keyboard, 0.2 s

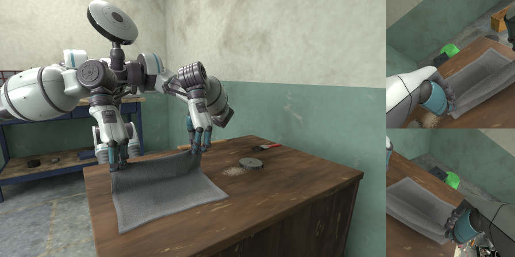R -219 254 567, -10 97 20, 45 23 -86, 0, tips 22 46 154, 32 64 155, 6 64 153. L 9 251 690, -9 97 21, -44 -23 87, 0, tips 22 -44 154, 30 -64 155, 6 -61 154. Camera 369, 0 25 97, 100 0 0

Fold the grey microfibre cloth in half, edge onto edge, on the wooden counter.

R> d15 f11 s30 i4 j2 L> d14 f10 s29 i4 j2
